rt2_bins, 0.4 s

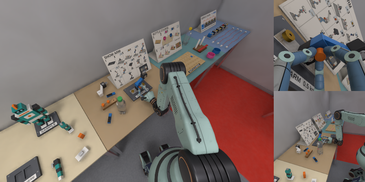R 544 -6 67, 95 32 0, 28 -84 47, 16, tips 0 -15 146, 15 8 146, -14 8 146. Base. Camera 42 188 780, 55 -18 -82, -30 -95 0

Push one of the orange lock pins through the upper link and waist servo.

0 132 130 128 128 128 128 253 128 128 128 128 128 128 128 128 128 128 128 128
